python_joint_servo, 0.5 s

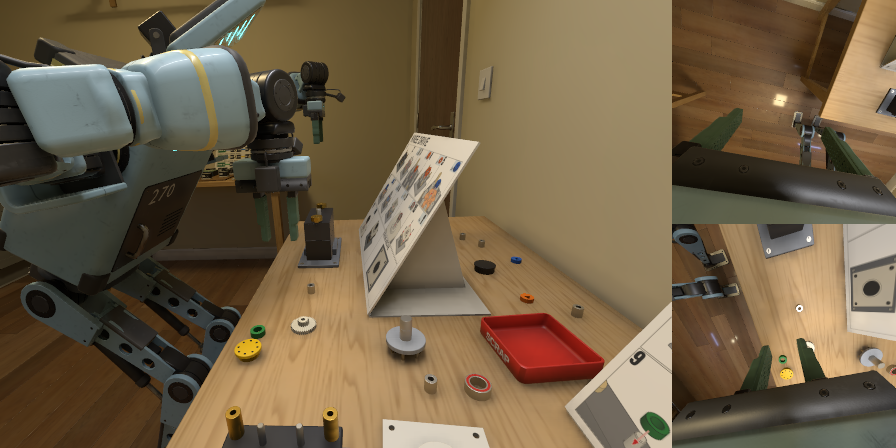R joints 132 60 -89 121 -82 95 -29, 444 -273 129, 0 0 -100, 100 -1 0, 36. L joints 137 66 -74 109 105 -115 47, 448 363 248, 0 0 -100, 0 -100 0, 110. Torso joints 302. Base. Camera 570 -757 297, -6 95 -30, 100 5 -5
right.servo_j([2.312, 1.053, -1.554, 2.110, -1.428, 1.659, -0.500])
right.gripper.move(0.036)
left.servo_j([2.384, 1.150, -1.285, 1.894, 1.834, -2.000, 0.816])
left.gripper.move(0.110)
torso.move(0.302)
base.move(0.000, 0.000, 0.000)

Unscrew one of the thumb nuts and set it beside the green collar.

right.servo_j([2.315, 0.775, -1.539, 1.990, -1.408, 1.652, -0.341])
left.servo_j([2.375, 1.153, -1.289, 1.898, 1.829, -1.991, 0.813])
torso.move(0.306)
base.move(0.000, 0.000, -0.001)
